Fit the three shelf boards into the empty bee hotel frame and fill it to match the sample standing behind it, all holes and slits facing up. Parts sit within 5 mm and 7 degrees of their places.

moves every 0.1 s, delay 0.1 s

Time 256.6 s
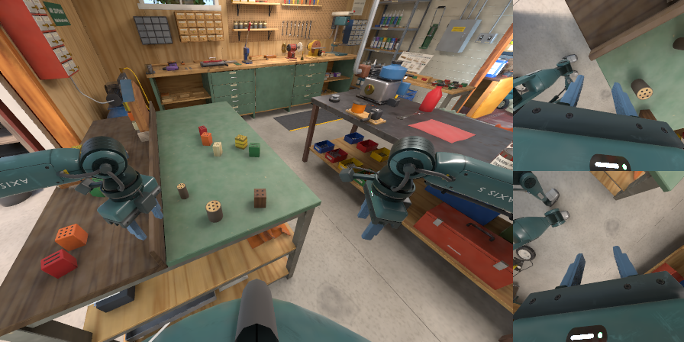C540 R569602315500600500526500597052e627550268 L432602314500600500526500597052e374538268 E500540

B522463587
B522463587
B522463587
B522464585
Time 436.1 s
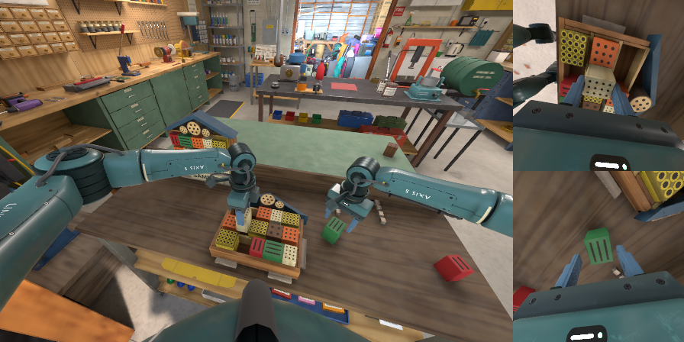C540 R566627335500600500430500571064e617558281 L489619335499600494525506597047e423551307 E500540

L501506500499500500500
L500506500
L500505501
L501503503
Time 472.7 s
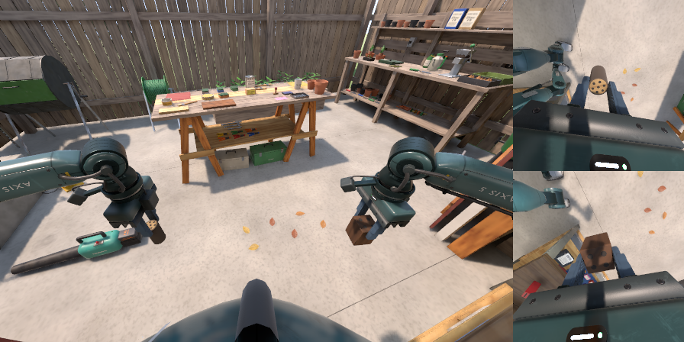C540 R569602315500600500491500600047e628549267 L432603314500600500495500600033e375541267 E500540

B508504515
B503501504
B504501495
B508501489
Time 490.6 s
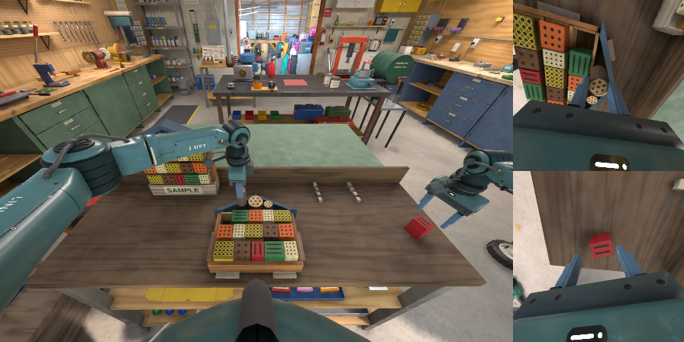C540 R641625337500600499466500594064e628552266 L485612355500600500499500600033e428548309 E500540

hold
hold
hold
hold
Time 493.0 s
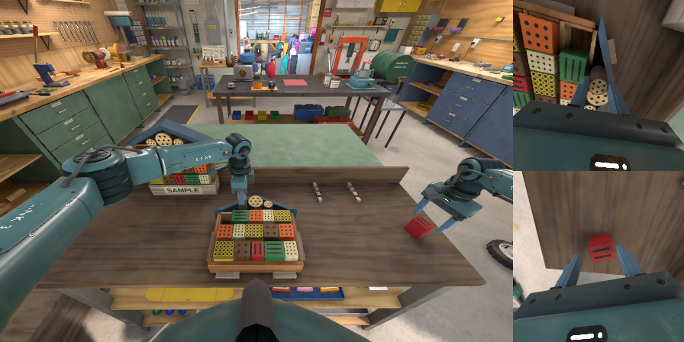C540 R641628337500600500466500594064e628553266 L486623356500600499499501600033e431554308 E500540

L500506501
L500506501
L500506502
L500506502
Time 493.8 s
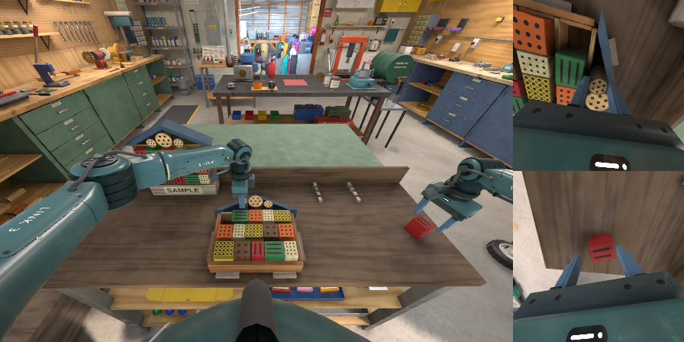C540 R641628337500600500466500594064e628553266 L486628357500600499499501600033e433556308 E500540

L499506501
L499507501
L499507501
L499506501
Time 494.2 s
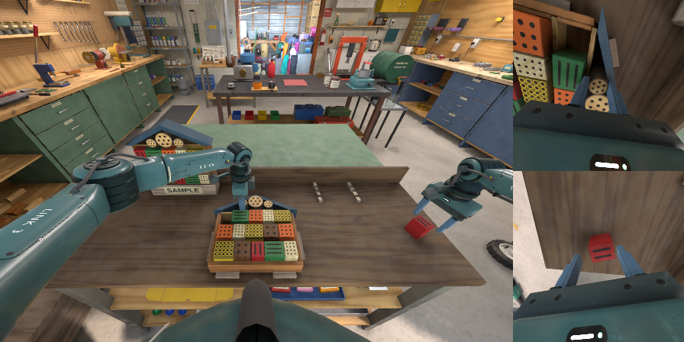C540 R641628337500600500466500594064e628553266 L486630357500600499499501600033e433557308 E500540

hold
hold
R502505503500501500500 L499502501500500500514
R503510506500502500500 L499502502500500500506
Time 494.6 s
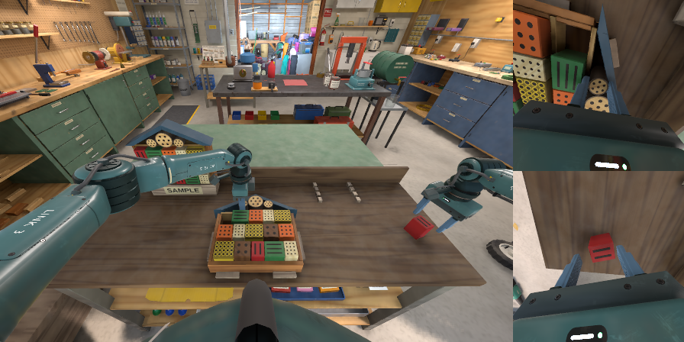C540 R642628337500600500466500594064e627553267 L486631357500600499499501600036e433558308 E500540

R502515506
R501517503501501500500
R500516501
R500512500500500500460 L500499499
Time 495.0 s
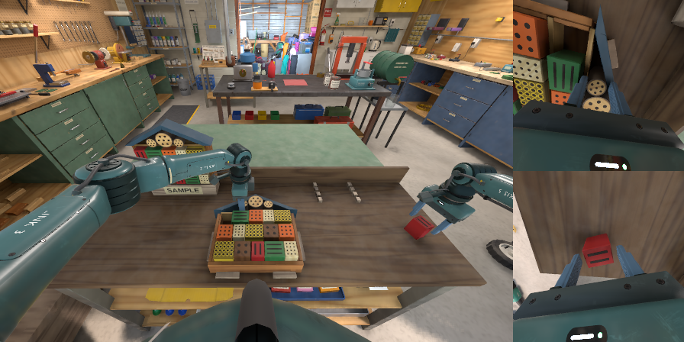C540 R642635339500600500468500595064e625556269 L486631357500600499499501600039e434558308 E500540

R500506500500500500460 L500493499
R500502500500500500460 L500485500
R500500500500500500460 L500476500
R500500500500500500490 L497472498
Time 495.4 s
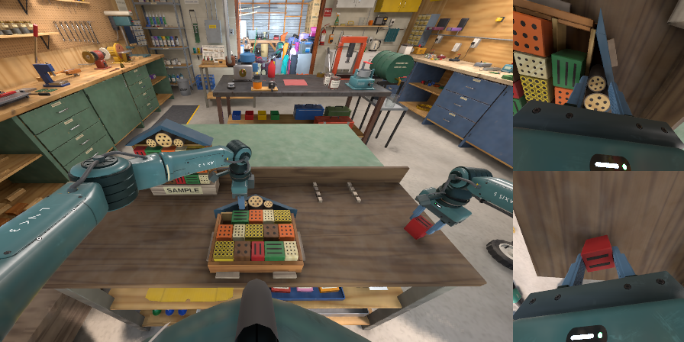C540 R642636339500600500468500595047e625557270 L486626357500600499499501600039e432555308 E500540

R500500500500500500490 L487472490
R500498500500500500490 L475476481
R500492500 L464481474
R500482500 L460486470500500500500
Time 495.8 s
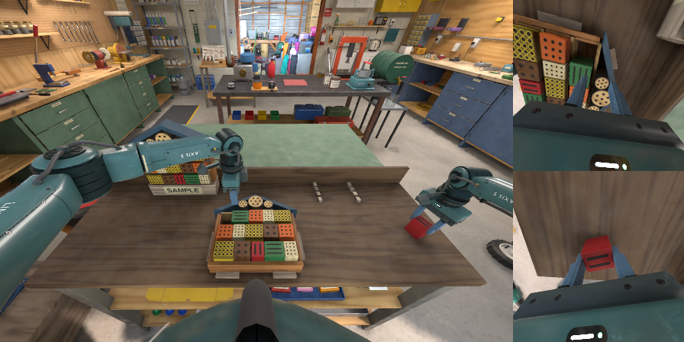C540 R642635339500600500468500595047e625556269 L477615350500600499499501600039e418549306 E500540

R500470500 L458488468
R500461500 L458489467e453489476
R499456500 L458489467500500501500
R496456499 L458489468
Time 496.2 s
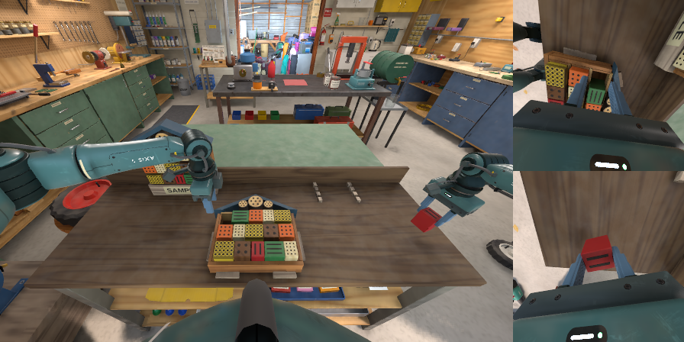C540 R642620339500600500468500595047e628551266 L460610336500600500499500600039e398545296 E500540

R485462500500501500500 L458489468
R471471501 L458489468
R457484501500502500500 L458490468
R449494501499503500500e500495501 L460490470500500500500
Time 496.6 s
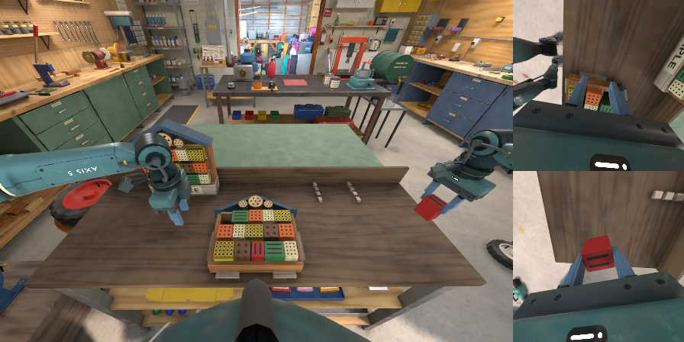C540 R631608339500600501470499595047e630547264 L443605323500600500499500600039e382543280 E500540

R444499501499503500500 L466491474
R445500502500503500500 L475493481
R445501502500503501500 L486497490
R445501502500503501500
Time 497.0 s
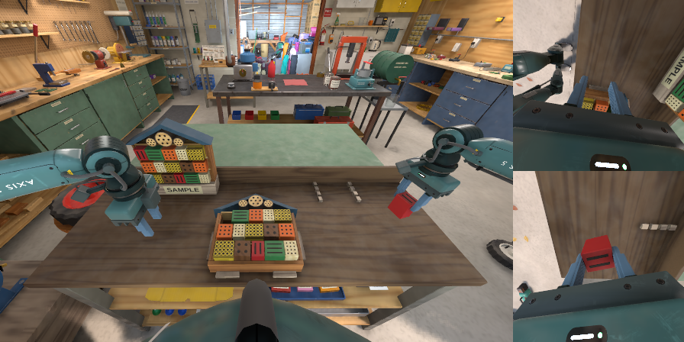C540 R608607339500600500474500597047e628546267 L432602314500600501499499600039e374541267 E500540

R444500502500503500500
R445500502500503500500 L500500500
R444499501500503501500
R445499501500503501500
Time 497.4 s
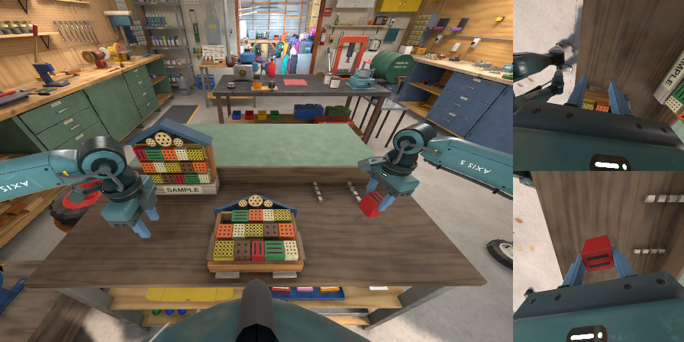C540 R584607340500600500479500598047e623548276 L432602314500600500499500600039e374541267 E500540

R445500502500503500500
R444501502500503500500
R444500501500503500500
R445500501500503500500
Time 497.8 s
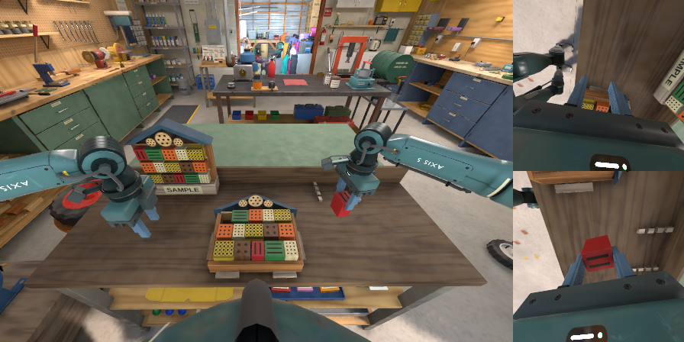C540 R561607340500600500483500599047e614551287 L432602314500600500499500600039e374541267 E500540

R445499502500503501500
R444500502500503501500
R445499501500503500500
R445500501500503500500e461500524
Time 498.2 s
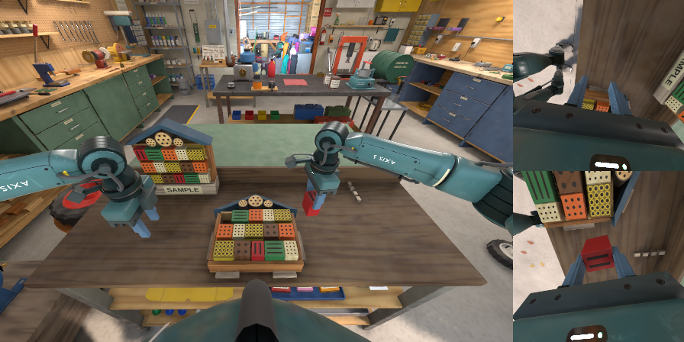C540 R537607341500600500487500599047e599553298 L432602314500600500499500600039e374541267 E500540

R444499502501502500500
R443500502501503500500
R445500501500503500500
R444500501500503501500
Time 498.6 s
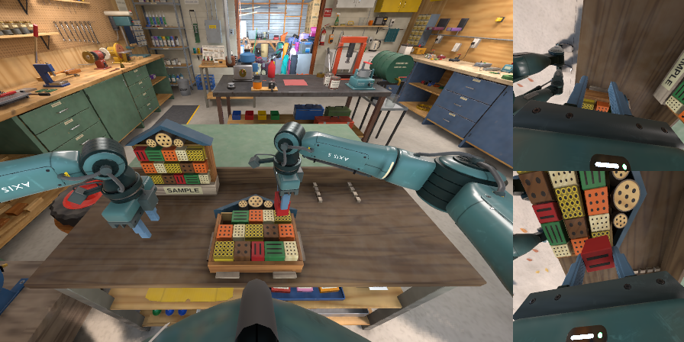C540 R514608341501600500492500600047e580553307 L432602314500600500499500600039e374541267 E500540

R445499501501503501500
R444500501501503501500
R444500501500503500500
R445500501500503500500
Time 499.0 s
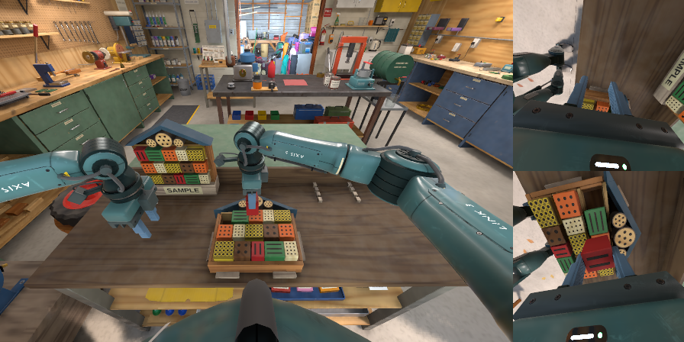C540 R490608341500600500496500600047e559553310 L432602314500600500499500600039e374541267 E500540

R453503501
R463507501501502501500
R478516501
R490521501
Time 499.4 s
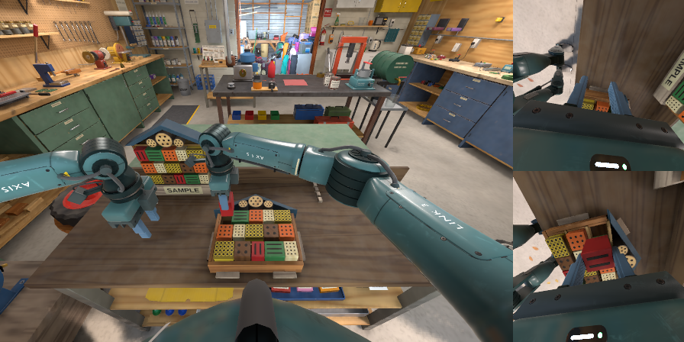C540 R475611342500600500499500600047e542554308 L432602314500600500499500600039e374541267 E500540

R497516501
hold
R500500500
hold
hold
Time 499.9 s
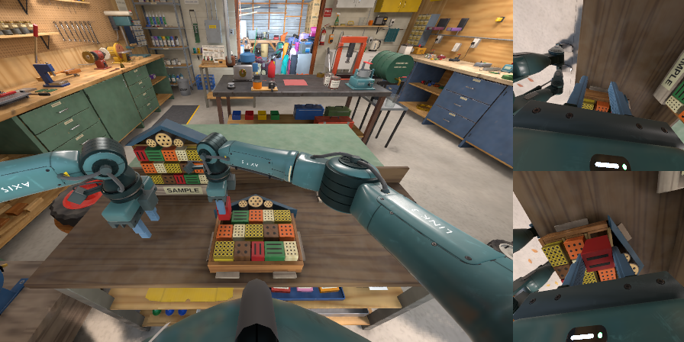C540 R474615342499600500499500600047e541555308 L432602314500600500499500600039e374541267 E500540

R500502500499500500500
R500505501498501500500
R500506501498501500500
R500506501498501500500
R500505501498500500500
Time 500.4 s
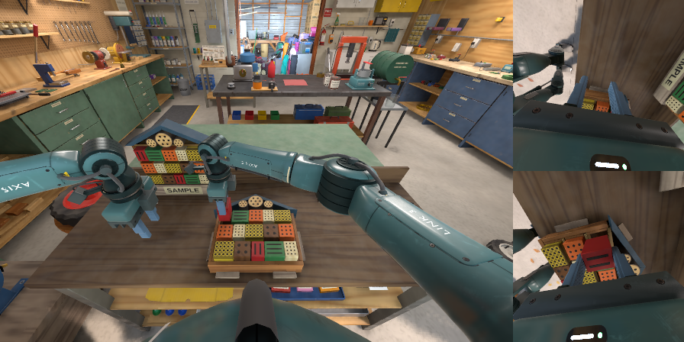C540 R474617342499600498500502600047e540556307 L432602314500600500499500600039e374541267 E500540

R500505501498500500500
R500505501498500500500
R500506500498500500500
R500506500
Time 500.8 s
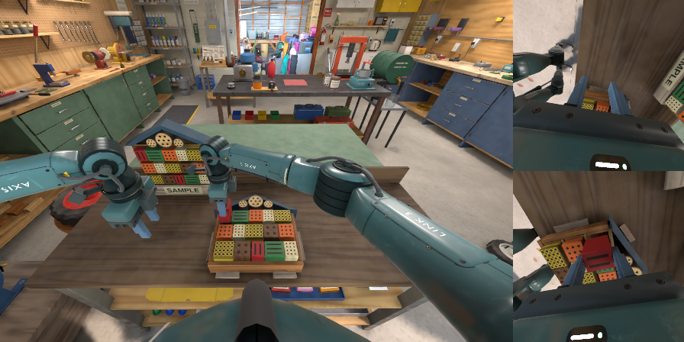C540 R474619343500600495500505600047e538557306 L432602314500600500499500600039e374541267 E500540

R499506500499500500500
R500505501499500500500
R500505501499500500500
R500506501499500500500
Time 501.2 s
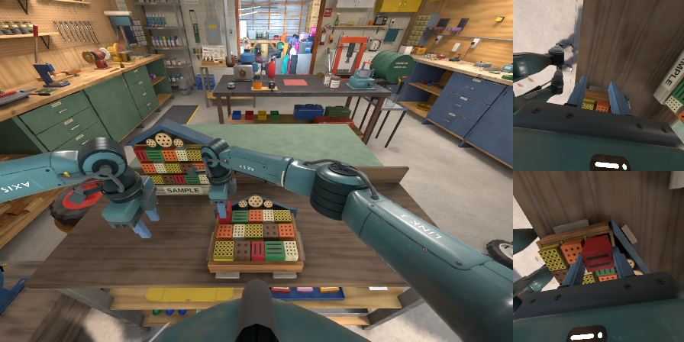C540 R474621343500600493500507600047e537558306 L432602314500600500499500600039e374541267 E500540

R500506500
R500505501
R500503502
R500503502
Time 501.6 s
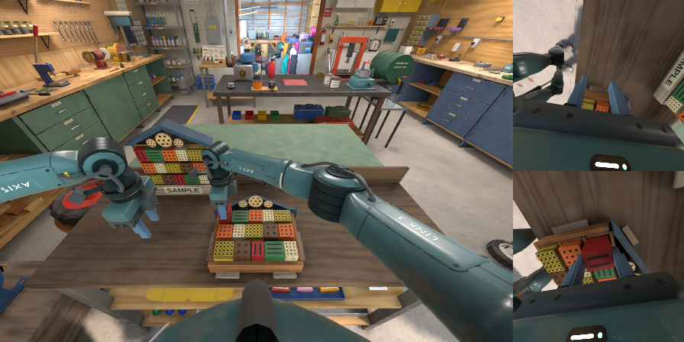C540 R474624343500600492500508600047e535559305 L432602314500600500499500600039e374541267 E500540

R500504501501500500500
R500506500
R500506500501500500500
R500506499501500500500
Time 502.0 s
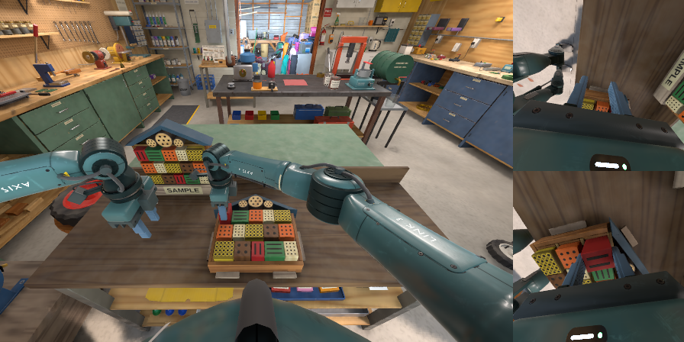C540 R474626343500600493500507600047e535560305 L432602314500600500499500600039e374541267 E500540

R500505499
R500506499501500500500
R500506500
R500506500
